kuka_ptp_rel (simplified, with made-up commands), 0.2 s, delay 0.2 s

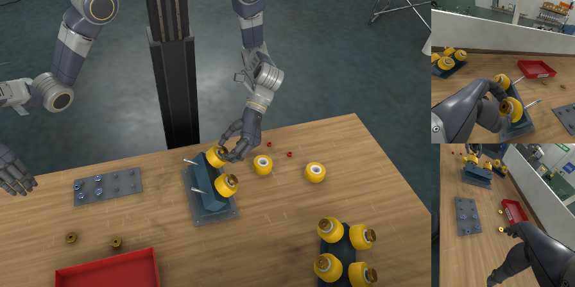R joints 69 44 -19 76 56 -113 -74, 388 -491 153, 0 0 -100, 71 70 0, 96, tips 15 -12 123, 21 106 124, 4 106 125, -13 107 122, -28 104 102. L joints 104 13 -111 116 41 -63 29, 424 57 127, -1 -71 -70, -100 -2 3, 36, tips 14 -21 124, 24 -72 125, 6 -73 125, -10 -40 66, -22 -39 59. Torso joints 664. Base. Camera 1009 -122 870, -63 16 -76, 25 97 0

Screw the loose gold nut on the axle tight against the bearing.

L: PTP_REL {A1 0.23, A2 -11.20, A3 4.08, A4 0.15, A5 -9.12, A6 -7.93, A7 -1.78}
L: GRIP(36.4)
